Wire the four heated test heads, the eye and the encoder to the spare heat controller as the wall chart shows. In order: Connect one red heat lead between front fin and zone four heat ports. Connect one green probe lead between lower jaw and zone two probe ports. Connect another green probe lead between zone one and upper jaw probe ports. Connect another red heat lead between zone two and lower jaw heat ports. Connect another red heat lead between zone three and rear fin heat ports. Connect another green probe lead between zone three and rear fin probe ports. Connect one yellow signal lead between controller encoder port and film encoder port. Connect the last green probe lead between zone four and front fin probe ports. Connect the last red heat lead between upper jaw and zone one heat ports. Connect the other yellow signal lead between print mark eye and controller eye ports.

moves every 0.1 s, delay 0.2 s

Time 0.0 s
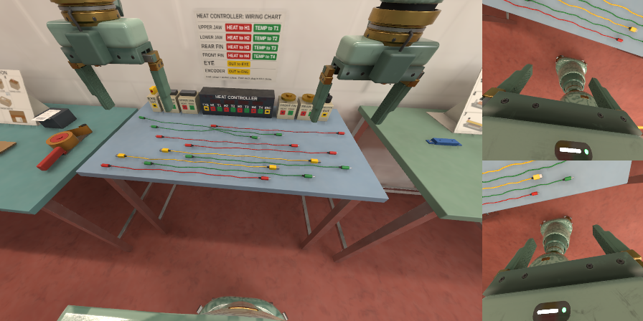C547 R552548316500600499600500494110e609505274 L451542320500600500600500494110e393502279

hold
R500496499 L500496499
R500489498e499488496 L500488497501500500500e501486495
R500482498e498479495 L500483498e505466486
R500481498e497478495 L500482499500500500500e505468490
R500489499e498486498 L500488500e503486499
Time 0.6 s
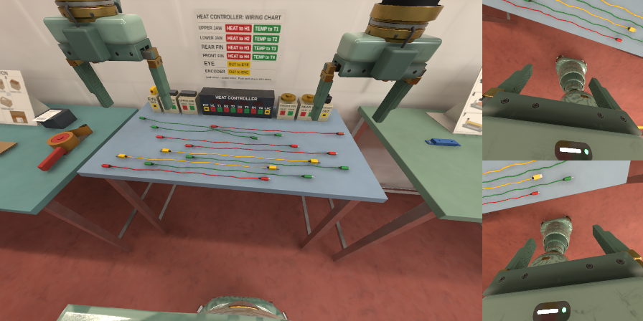C547 R552547318500600499600500494110e609505274 L451541321500600500600500494110e394500278

R500497502e499494499
hold
L500500500
hold
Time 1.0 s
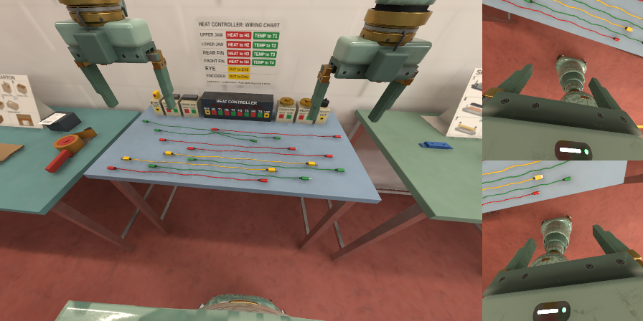C547 R553548319500600499600500494110e608504274 L451542323500600500600500494110e395499279

hold
hold
B501500500
R500499500 B503500500
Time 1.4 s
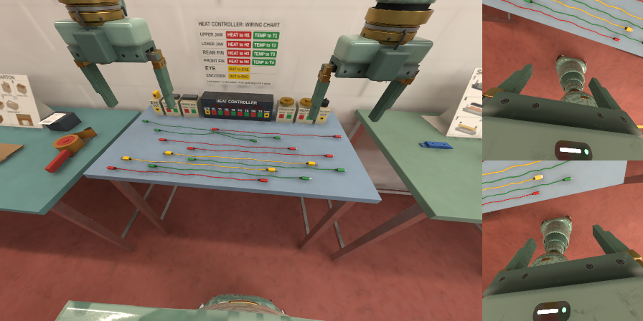C547 R552548319500600499600500494110e608504274 L451542323500600500600500494110e395499279

B506500500
B508501499
B510501499
B512501499
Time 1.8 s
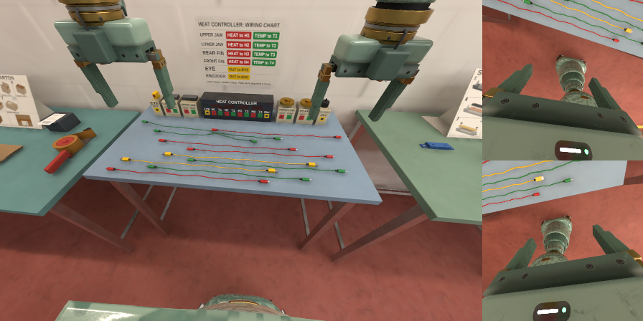C547 R552548319500600499600500494110e608503274 L451542323500600500600500494110e395499278

B514501499
B515501499
R500500500 B517501499
B520501498
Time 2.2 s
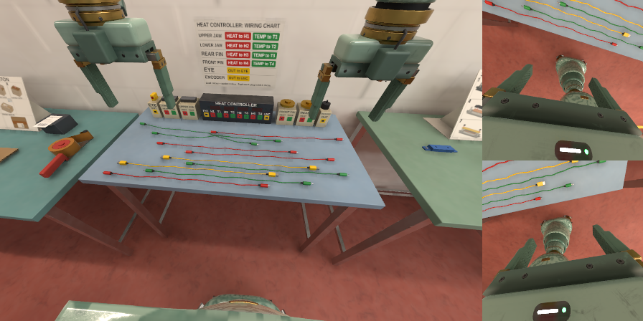C547 R552548319500600499600500494110e608503273 L451542323500600500600500494110e395499278

B521502498
B522502498
B523501498
B525501499
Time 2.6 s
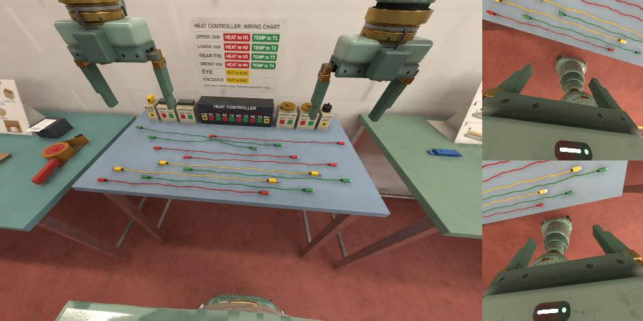C547 R552548319500600499600500494110e608504273 L451542323500600500600500494110e395499278

B526502498
B527502498
B527502498
B528502498
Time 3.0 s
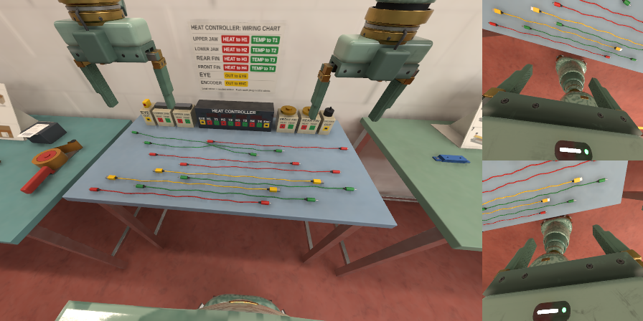C547 R552548319500600499600500494110e608504274 L451542323500600500600500494110e395499279

B528502498
B529502498
B529502498
B529502498
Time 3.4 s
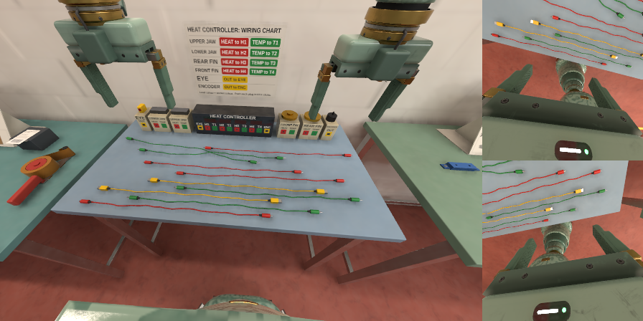C547 R552548319500600499600500494110e608504274 L451542323500600500600500494110e395499279

B528502498
B527502498
B527502498
B527502498
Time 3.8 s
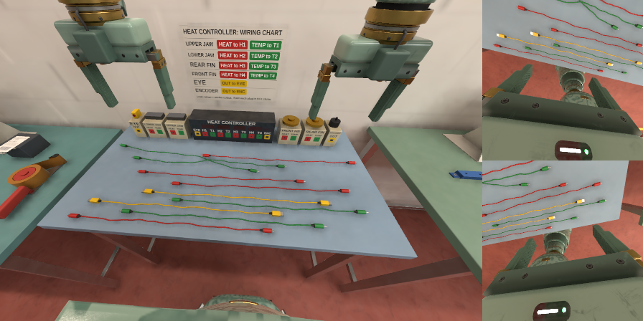C547 R552548319500600499600500494110e608504273 L451542323500600500600500494110e395499277

B526502498
B524501498
B523501498
B522502498
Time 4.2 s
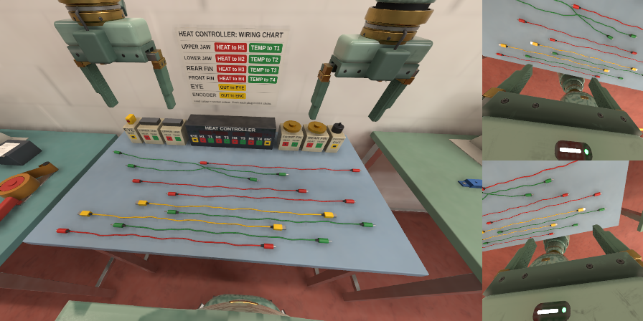C547 R552548319500600499600500494110e608503274 L451542323500600500600500494110e395499279

B520502498
B519501499
B517501499
B515501499
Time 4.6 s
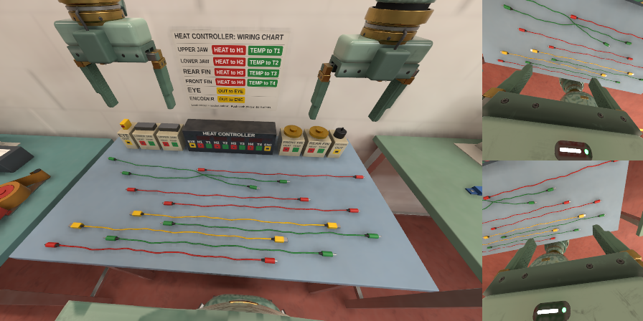C547 R553548319500600499600500494110e608504274 L451542323500600500600500494110e395499279

B513501499
B512501499
B510501499
B507500499
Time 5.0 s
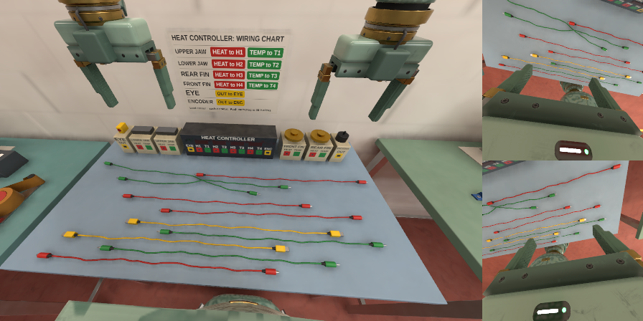C547 R552548319500600499600500494110e608504274 L451542323500600500600500494110e395499278

B505500500
hold
hold
hold
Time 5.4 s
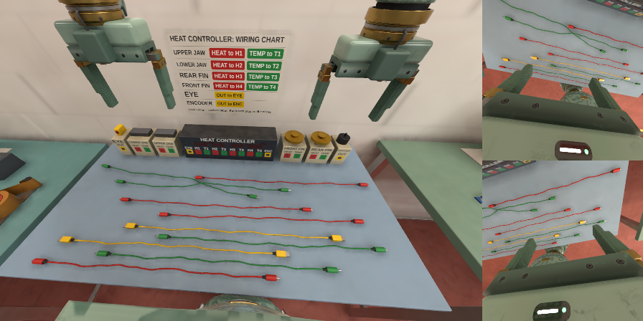C547 R552548319500600499600500494110e608504274 L451542323500600500600500494110e395499279

hold
hold
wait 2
L500500500
L501501501
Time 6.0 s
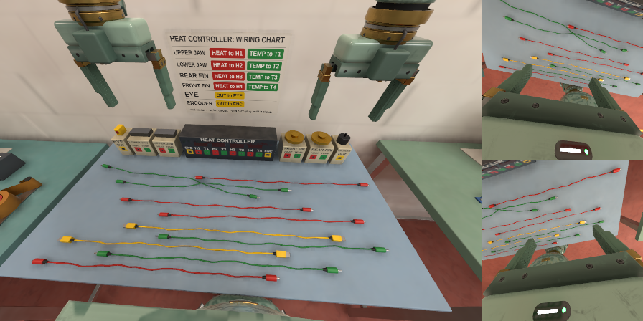C547 R552548319500600499600500494110e608504274 L451542323500600500600500494110e395499279

L503503504501500499500
L504506507503500498500
L505508509503499498500e500503502
L507510511504499498500e502502503
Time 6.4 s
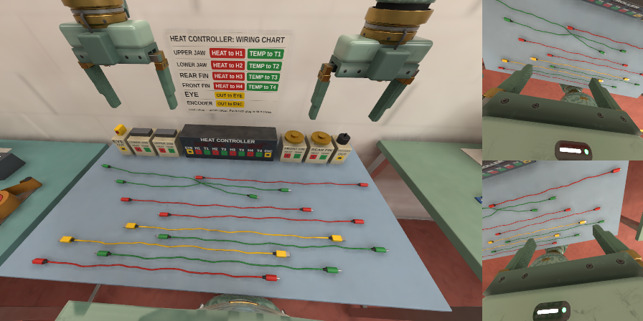C547 R552548319500600499600500494110e608503274 L453544325502600502600498494110e395500280

L509512515505500497500e502504505
L510514518506501496500e501506506
L511516521508501495500e501508507
L512518524510502495500e501509507
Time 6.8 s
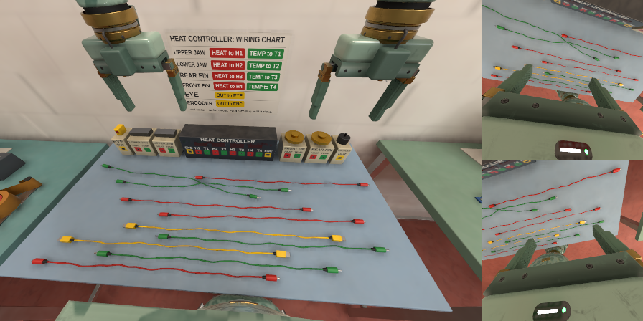C547 R552548319500600499600500494110e608504274 L456550332506599510600494494110e396502282

L514519526511503495500e501510508
L516519528512504494500e502511509
L519519530514506494500e502512509
L520520531516508493500e501514509
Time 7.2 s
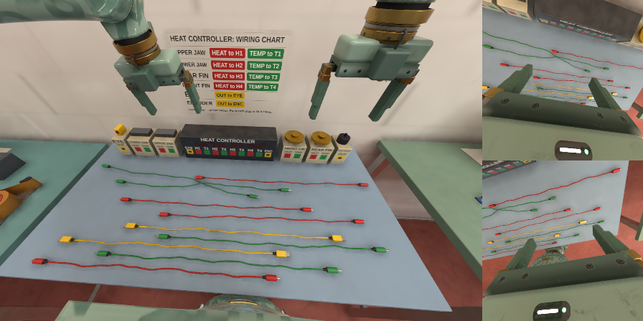C547 R552548319500600499600500494110e608504274 L462557342513597522599489489110e397506286

L523519531517510493500e501515509
L525518530518512493500e501516509
L529517527519514492500e502518510
L532515523521517492500e501519509
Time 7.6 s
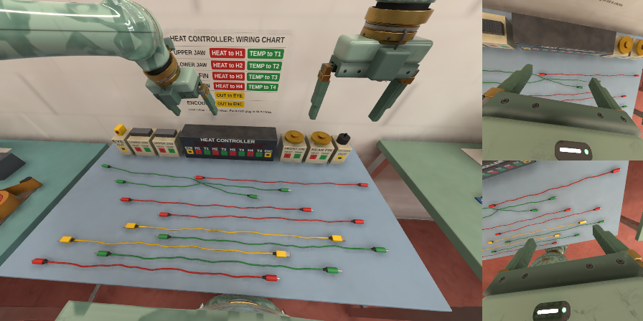C547 R552548319500600499600500494110e608503274 L471565356526587541595485472110e399512291

L535514518522520492500e501521509
L538511512524523493500e501520508
L538505506526526494500e503519508
Re500501500 L536499502529529496500e501518506
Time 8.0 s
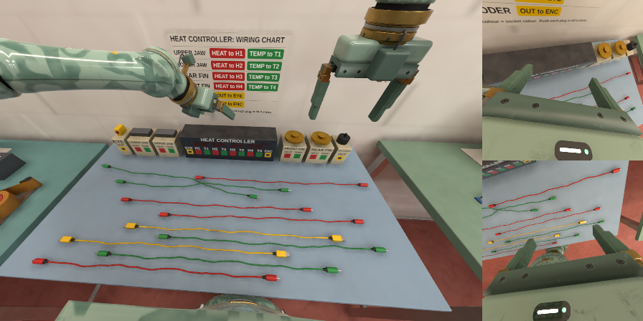C547 R552548319500600499600500494110e608504274 L486572365549568555581489442110e401520295

L530491500533530499500e501515504
L525486497537531503500e499512502
L521485491539531506500e498511501
L519487485541532507500e500510502
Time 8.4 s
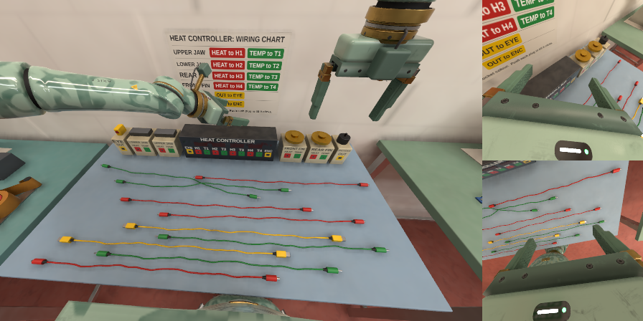C547 R552547319500600499600500494110e608503274 L499569365574542553547524415110e402525297

L519493477540533508500e502510503
L520500470538534510500e504509504
L519507464536534511500
L517514460534535511500
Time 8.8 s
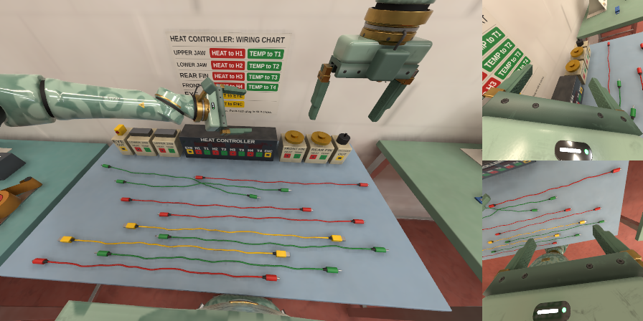C547 R552548319500600499600500494110e608504274 L508566356591528531501574433110e403529298

L513520459532536512500e512505507
L507527460531536513500e512507507
L500533463529536514500e512505506
L492537467527535515500e514504507
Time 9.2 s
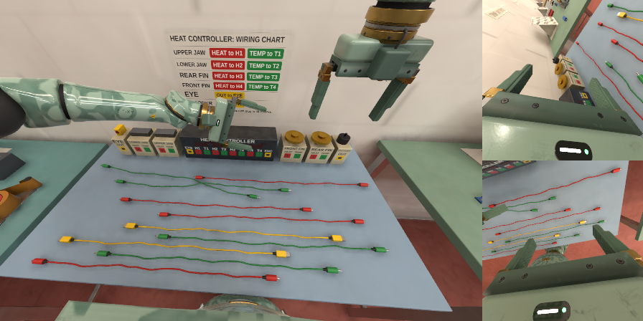C547 R552548319500600499600500494110e608503274 L513577337591540493459591494110e407531301

L485540472525534516500e513503506
L479540478522533517500e513504506
L475539484520533518500e514505506
L471538491519531518500e513503505
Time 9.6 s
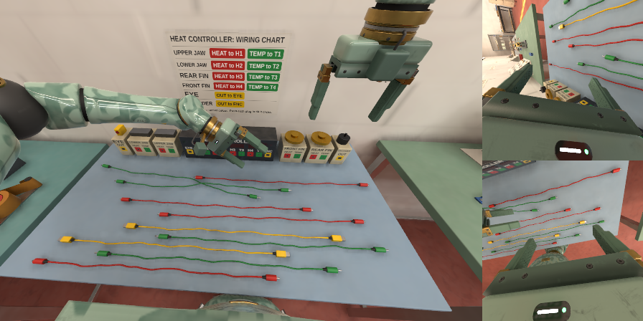C547 R552548319500600499600500494110e608504274 L507592327572563472450576542110e412533303

L468535497518529518500e511503504
L465531502516527519500e511504504
L465526507514525520500e512504504
L466521511513523519500e512503504
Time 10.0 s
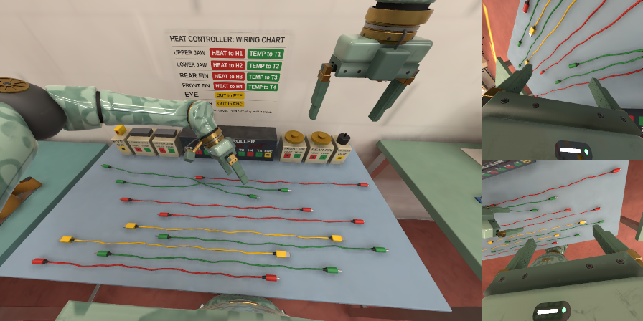C547 R552548319500600499600500494110e608503274 L492608325534588467463544581110e416535305

L468517514512521519500e511503503
L469513515511518518500e510503503
L472509517510516517500e511501503
L475505517508514516500e511503503
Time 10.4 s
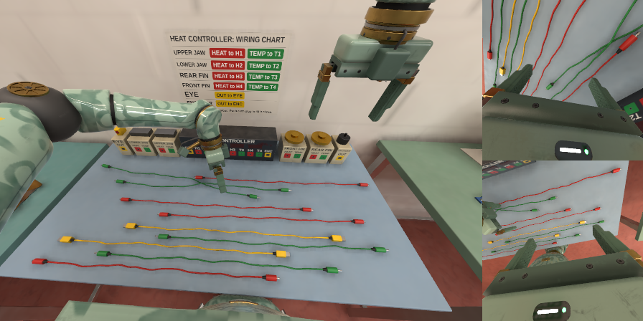C547 R552548319500600499600500494110e608503274 L479615331504597476478524595110e420537306

L477502516508512516500e508504502
L480501515507511514500e508503502
L483499515506509513500e507502501
L485497514506507512500e507502501
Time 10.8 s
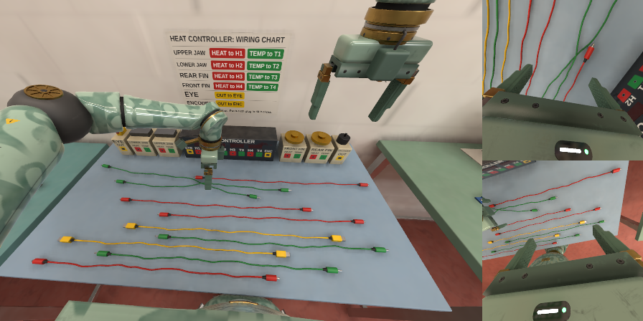C547 R552548319500600499600500494110e608504274 L468616338476597490495509599110e424539307

L488497511505506510500e505502501
L490497509504505508500e504501501
L492497508504504507500e504502501
L494496506503503506500e503500500
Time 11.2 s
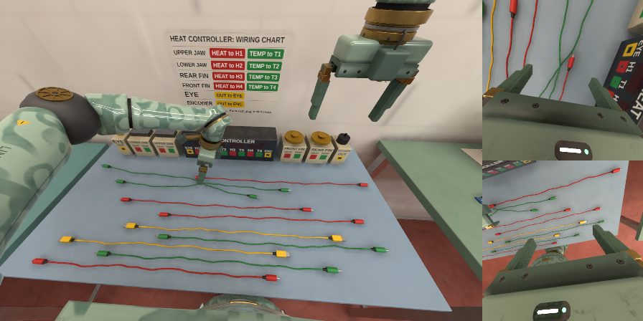C547 R552547319500600499600500494110e608503274 L463615343463593499502502600110e426539308

L495498504502502504500e502500500
L497498503e501500500
hold
hold
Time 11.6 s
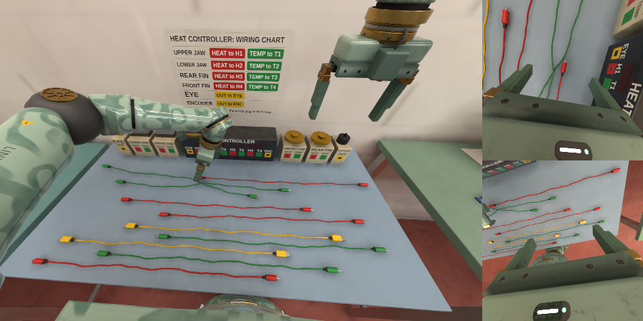C547 R552548319500600499600500494110e608504274 L461614345458591502505500600110e427540308

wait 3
L500499499
hold
hold
R508502502501504499460 L500500499500500501460
R518507505502508498460 L500502499500500501460
R527515507503513497460 L500503499500500500460
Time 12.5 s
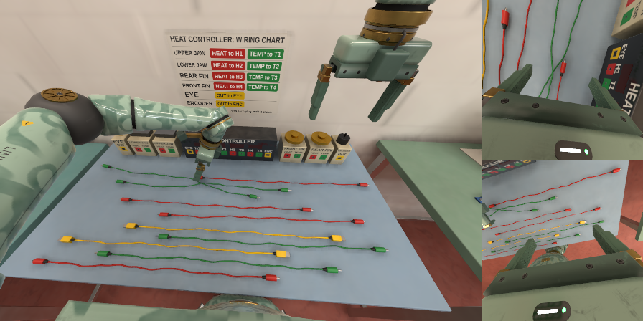C547 R554548319501600500600499492092e609504274 L461614345458591502505500600104e427540308

R533523508503517496460 L500504500500500500460
R533528509504518496500 L500504500500500500462
R532530509504518496500 L500504499
R531531508504518495500 L500504499
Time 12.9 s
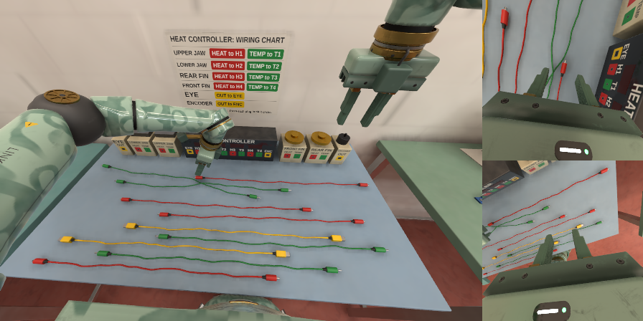C547 R567557323506600504595495469030e615509271 L461616345458591502505500600030e428541308

R530532508504518495500 L500504499
R529532508504518496500 L500504500
R529532507505518496500 L500505500
R529533507505518495500 L500505499
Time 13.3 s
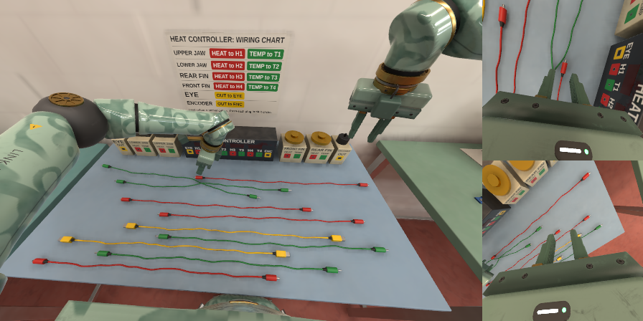C547 R578570326513599506585492448030e620516269 L461618345458591502505500600030e428542308

R528533507504518495500 L500504499
R528533507504519496500 L499504499
R527533507504518496500 L499504500
R527534506504518495500 L500504500
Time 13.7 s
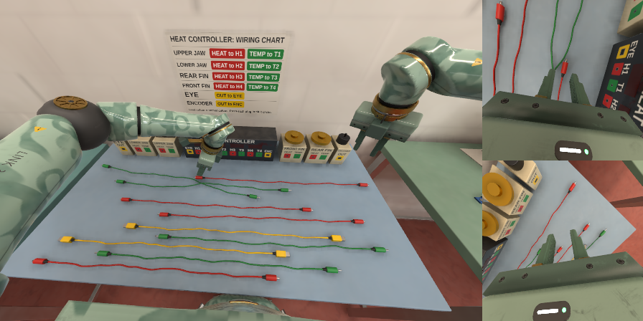C547 R592586330522597507564491423030e623524269 L461620345458591502505500600030e428544308

R527534506505518495500 L500504499
R527534506505518496500 L500504499
R527534506504518496500 L500504499
R527533506504518495500 L500504500501501500500
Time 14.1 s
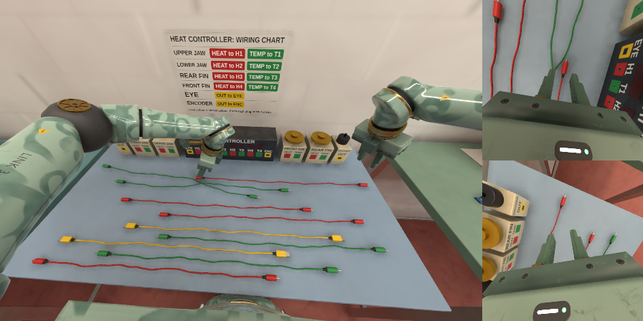C547 R602599332530595506543492410030e624531270 L461622345458591502505500600030e428545308

R527533507505518495500 L499504500
R526533507505518496500 L499504499500500500500
R525532506504517496500 L500504499
R522527505504515496500 L500504500
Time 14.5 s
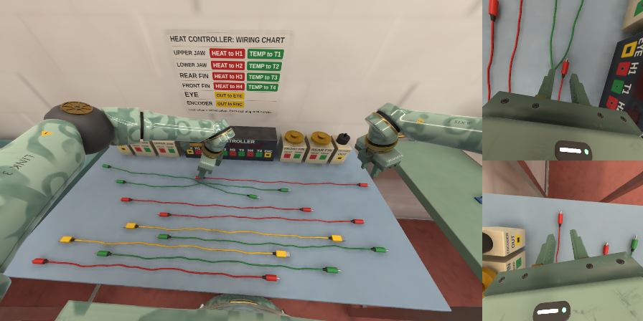C547 R616616335538592501513496401030e622539273 L461624345458591503505500600030e428546308

R517521504503511497500 L500503500
R510511502502506499500 L500501499
hold
hold
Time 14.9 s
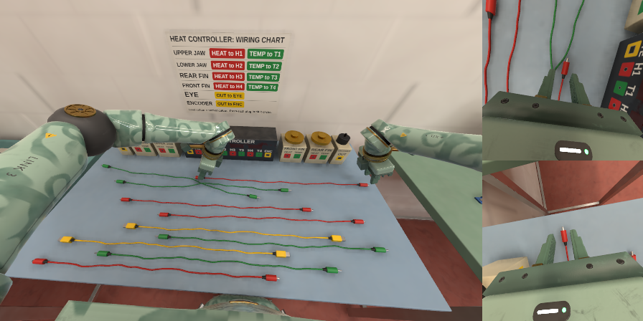C547 R623625337542591497496499400030e620545275 L461625345458591502505500600030e429547308

hold
hold
hold
R499499500
R499498500
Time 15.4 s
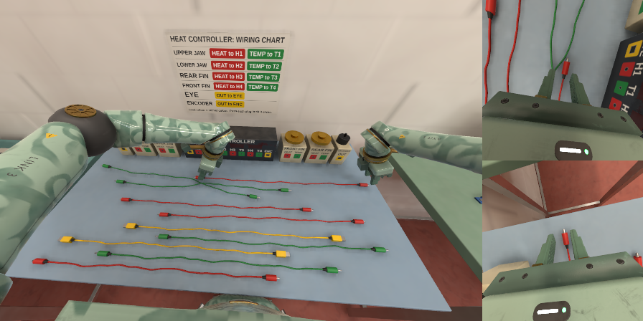C547 R623626337542591498496500400030e620545275 L461625345458591502505500600030e429547308

hold
hold
hold
R496509498500501500497 L491503502500500500490
R492519497 L483507505
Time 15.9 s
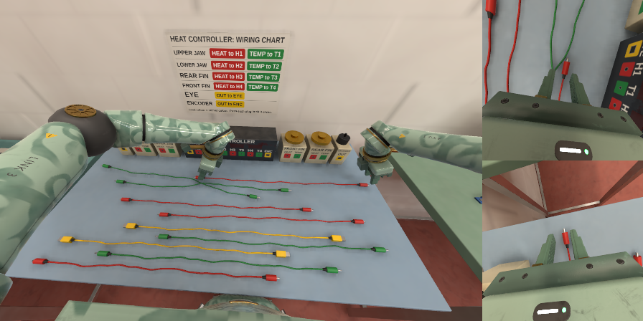C547 R623626337542591498495500400029e620545275 L461625345458591502505500600030e429547308

R493522498500501499500 L486513504
R498518499 L495516501
R500512499 L500512499
R500506499 L501506499
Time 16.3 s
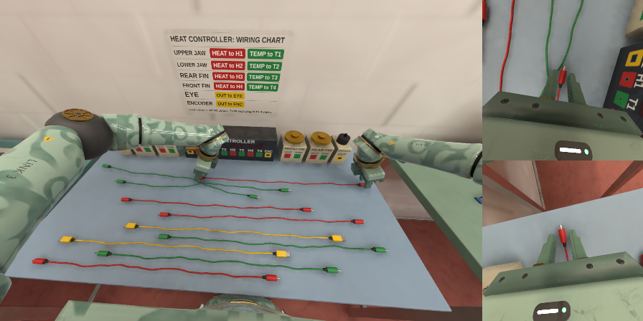C547 R621634336543590497494500400027e618549277 L456631346458591502505500600020e427550307

hold
hold
R500499500501500500473 L500500500500501500480
hold
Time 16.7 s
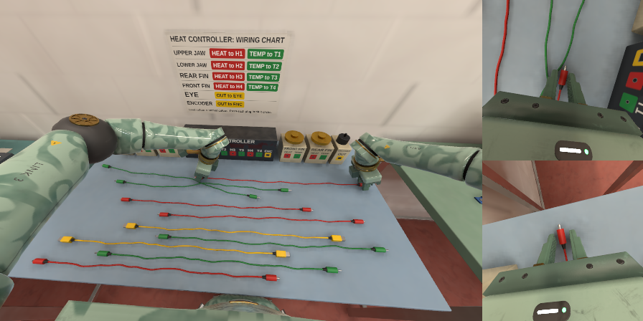C547 R621635336542590497494500400027e617550277 L457632346458591502505500600020e427551307

hold
L500499499
R500498499500499500500 L500497499
R497488500500496500500 L502489500500503500500
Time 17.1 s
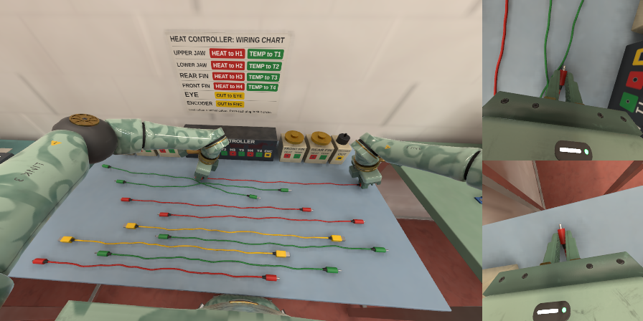C547 R621635336542591498494500400012e618550277 L457632346458590503506500600012e427551307

R494477501500493500500 L504480501500508500500
R487472502499488500500 L507475502501513500500
R481473503499483500500 L510476502501517500500
R476477504500481500500 L514478503500519500500
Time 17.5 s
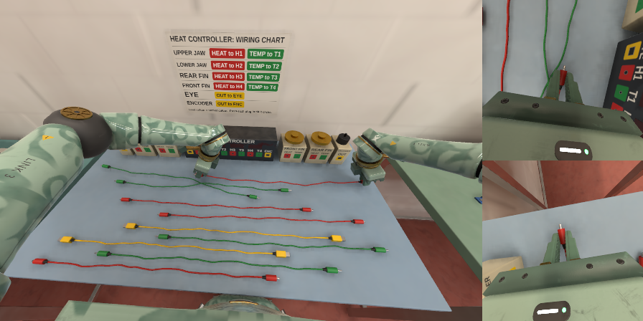C547 R617626337542591504509500400012e620545276 L459624347458590509521499598012e426546308

R473481505500481500500 L517480503500519500500
R471485506500481500500 L520482503500519500500
R469487506500481500500 L523485503500519500500e507492501
R467490506500481500500 L525488503500519500500e508495501
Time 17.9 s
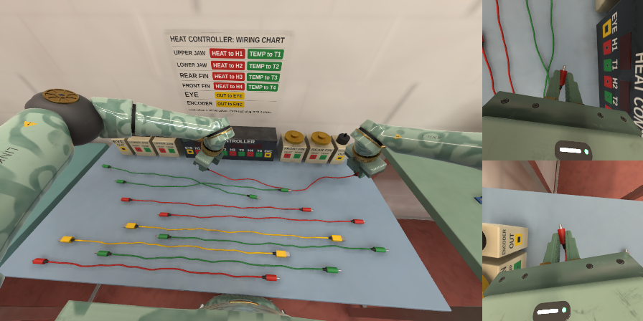C547 R605618340539591516537500407012e620540275 L466616349462590520547500588012e427539308

R466492506500481500500 L525489504500519500500
R466493506500481500500 L526491504500519499500
R466494506500481500500 L527494503501519499500
R466497507500480500500 L527496504501519500500
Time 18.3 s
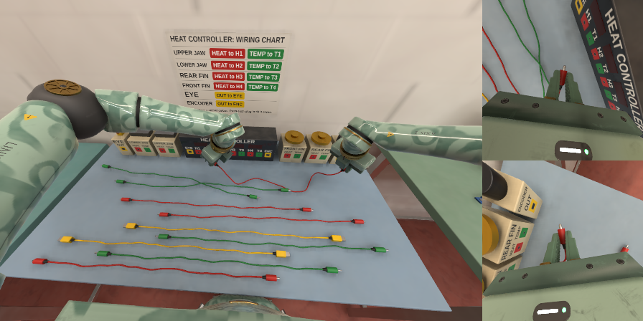C547 R593615342534590525559500419012e618538278 L476612350469591529568500573012e431536308

R465498507500480500500 L528497504500519500500
R465500507500481500500 L528499504500519499500
R465501507500481500500 L527501504501519499500
R465503507500481500500 L527503505501520500500
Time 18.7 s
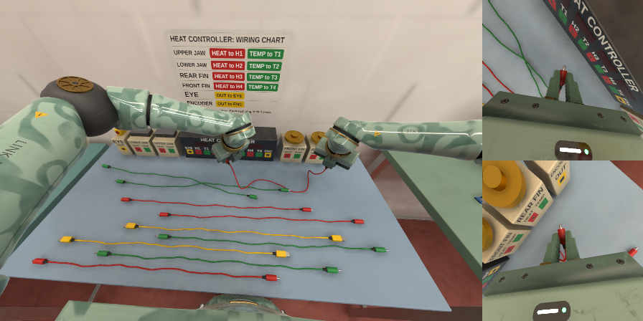C547 R578614345526590534580500439012e613537282 L488611352478591536586500552012e437536309

R466504507500481501500 L527505505501519500500
R467506508500481501500 L526508505500519499500
R467509508500480500500 L524510506500519499500
R468513509500480500500 L522513506501519499500
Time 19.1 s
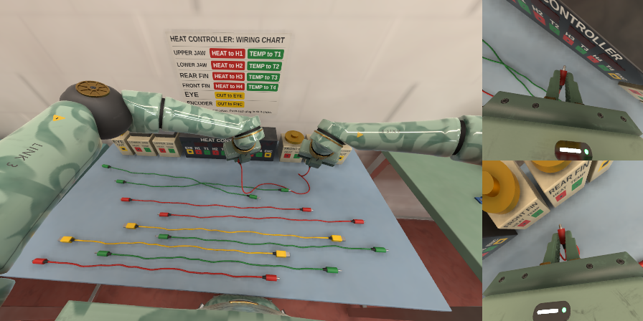C547 R561617349514591540595500468012e608539286 L501614355491591541598500521012e442539309

R473515510500482500500 L519516506501518499500
R480518509500486500500 L513518506500515500500
R488519508501490501500 L507517506500510500500
R495512504501495501500 L503510504501505500500
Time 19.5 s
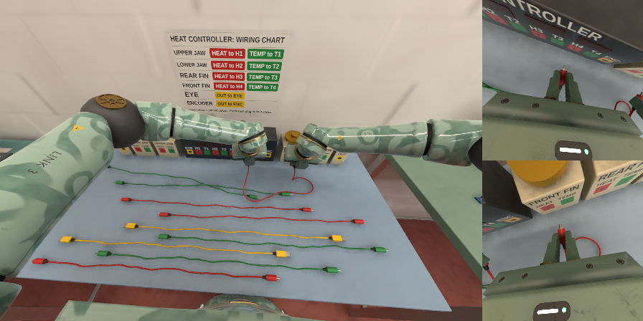C547 R551623353505591541599499490012e602543291 L508621358500591542600500499012e446544309

R499503501 L501503501
hold
hold
hold
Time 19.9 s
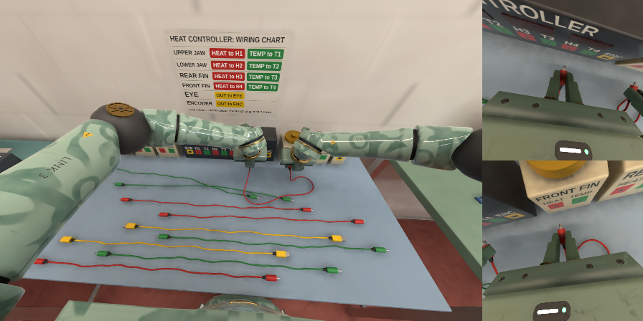C547 R550626354502591542600500494012e601545291 L509623359502590543600500494012e446546309

hold
hold
hold
R500500499
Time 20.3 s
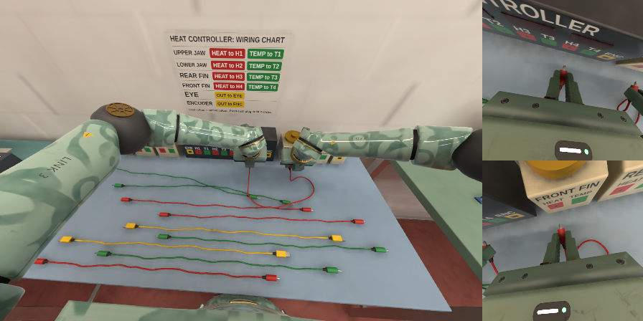C547 R550626354502591542600500494012e601545291 L509623359502590543600500494012e446546309

hold
hold
hold
hold
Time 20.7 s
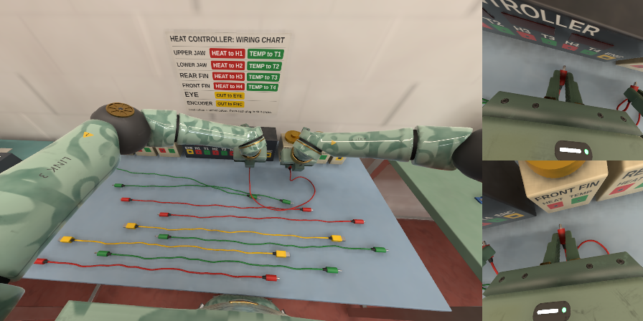C547 R550626354502591542600500494012e601545291 L509623359502590543600500494012e446546309

R500499508 L501501508497501500500
R501500517499500500500 L502502516495501500500
R501500518 L502502518497501500500
R500499514 L501500515
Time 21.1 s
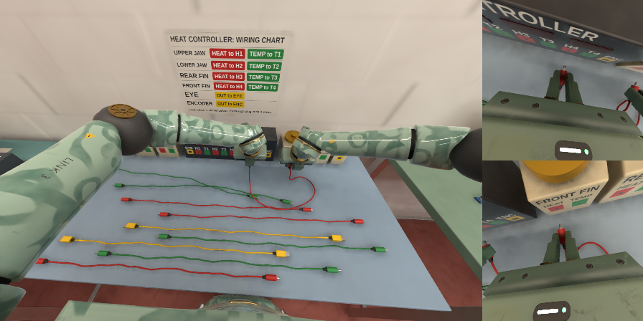C547 R551627358502591542600500494012e599546292 L509624362503592539600500494012e448548308

R500499510501501500500 L501499510
R500499508 L500499508
R500499508501500500500 L500500508501500500500
R501499509 L499500510502500500500
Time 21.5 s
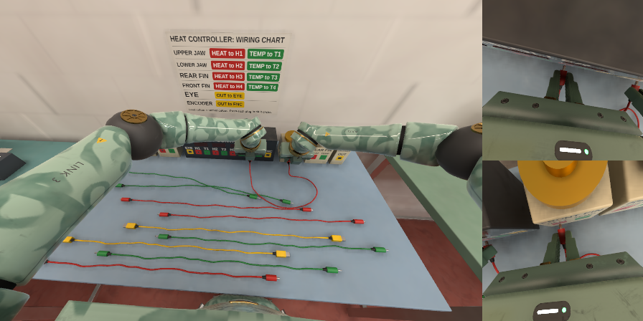C547 R551627363502591541600500493012e596547294 L510624367503592539600500493012e452550308

R501499511502500500500 L500500511
R501499513 L500501513
R501499512
R501499508
